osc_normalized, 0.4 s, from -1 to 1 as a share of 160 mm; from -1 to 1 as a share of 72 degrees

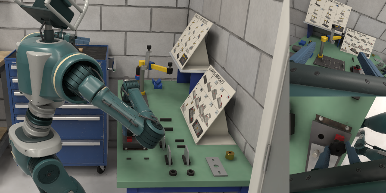R 309 -161 68, 0 1 -100, -100 -2 0, 39. L 386 400 357, 87 -48 -12, -47 -88 8, 110. Base. Camera -418 -1258 750, 55 75 -36, 82 -58 4

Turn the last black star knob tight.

[0.000, 0.000, 0.000, 0.000, -0.001, 0.026, 0.02, 0.000, 0.000, 0.000, 0.000, 0.000, 0.000, -1.00, 0.000, 0.000, 0.000]
